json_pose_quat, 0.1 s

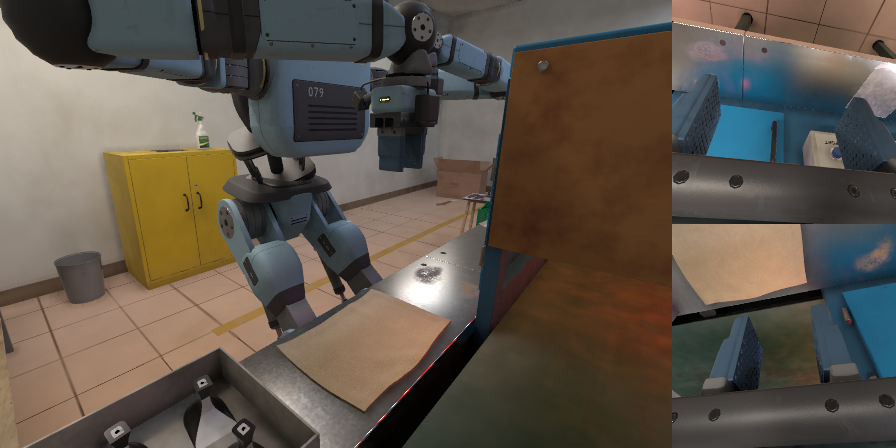R 523 -263 1008, 0 0 -100, 3 100 0, 42. L 360 80 1075, 0 0 -100, 0 100 0, 94. Camera 794 -700 1060, -65 70 -29, 73 68 -1
{"right": {"position": [0.523, -0.263, 1.008], "rotation": [0.001, -0.013, -1.000, 0.000], "gripper": 0.042}, "left": {"position": [0.360, 0.080, 1.075], "rotation": [0.001, 0.000, 1.000, 0.000], "gripper": 0.094}}

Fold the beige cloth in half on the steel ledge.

{"right": {"position": [0.523, -0.263, 0.992]}, "left": {"position": [0.360, 0.080, 1.059]}}
